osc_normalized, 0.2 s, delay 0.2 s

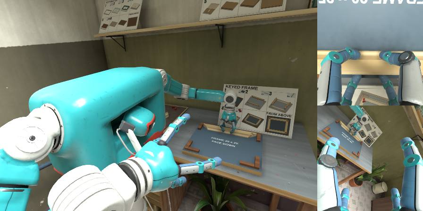R 330 -109 388, 19 95 -24, 98 -17 7, 126, tips 0 -73 123, 72 0 123, 0 72 123, -72 0 123. L 328 592 49, 1 1 -100, -70 -71 -1, 50, tips 0 31 122, 32 0 122, 0 -33 123, -34 0 123. Base. Camera 448 -380 620, -49 78 -39, 86 51 -8

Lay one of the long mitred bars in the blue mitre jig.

[0.000, 0.000, 0.000, 0.000, 0.000, 0.000, -1.00, 0.000, 0.000, 0.000, 0.000, 0.000, 0.000, 0.000, 0.000, 0.000, 0.000, 0.000, 0.000, 0.000, 0.000, 0.000, 0.000, 0.000, 0.000, -0.08, 0.000, -0.013, 0.000, 0.000, 0.000, 0.000, 0.000, 0.000, 0.000, 0.007, 0.000, 0.000, 0.000, 0.000, 0.000]
